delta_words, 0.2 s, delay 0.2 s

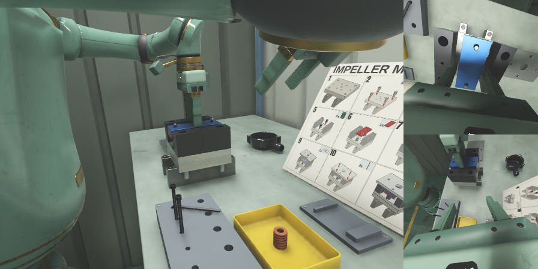R 128 39 418, -42 71 57, 81 0 58, 70. L -31 132 615, 0 100 0, -31 0 95, 60. Base. Camera 287, -2 27 96, 100 7 0

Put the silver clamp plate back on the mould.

R right 0 tipaway 0 L left 8 up 31 away 15 ccw 3 B500500500
